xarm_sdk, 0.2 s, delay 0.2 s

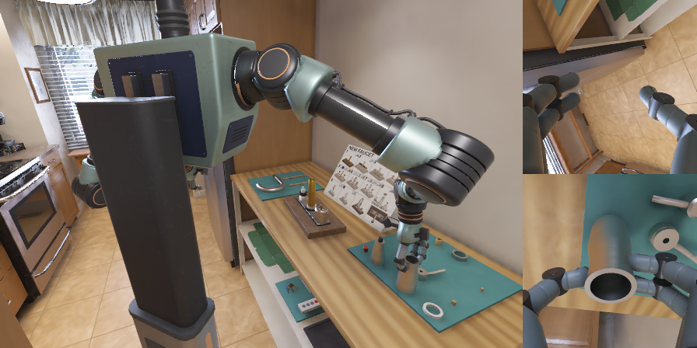R 273 -557 954, -8 -15 -99, 86 -51 0, 33, tips 0 -26 129, 12 24 130, -12 24 130. L 458 326 1035, 69 13 -72, -71 -8 -70, 60, tips 0 39 145, 12 -38 147, -12 -38 146. Base. Camera -434 -426 1498, 84 40 -37, 42 -91 -5
right.set_servo_cartesian([273.4, -557.5, 954.1, 179.9, 9.7, 59.5])
right.set_gripper_position(222)
right.move_thumb(0.0, -26.1, 129.1)
right.move_index(11.5, 23.7, 130.4)
right.move_middle(-11.5, 24.4, 130.5)
left.set_servo_cartesian([458.4, 326.1, 1035.5, -135.7, 2.0, -81.6])
left.set_gripper_position(406)
left.move_thumb(0.0, 39.1, 145.3)
left.move_index(11.5, -38.0, 146.8)
left.move_middle(-11.5, -38.4, 146.4)
base.move(0.0, 0.0, 0.0)

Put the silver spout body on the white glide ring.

right.set_servo_cartesian([274.7, -557.7, 974.1, 179.9, 9.7, 59.6])
right.set_gripper_position(120)
right.move_thumb(0.0, -17.1, 125.1)
right.move_index(11.5, 15.7, 127.4)
right.move_middle(-11.5, 15.3, 127.6)
left.set_servo_cartesian([458.3, 326.4, 1035.4, -135.8, 1.9, -81.6])
left.move_thumb(0.0, 39.4, 145.3)
left.move_index(11.5, -38.3, 146.7)
left.move_middle(-11.5, -38.3, 146.4)
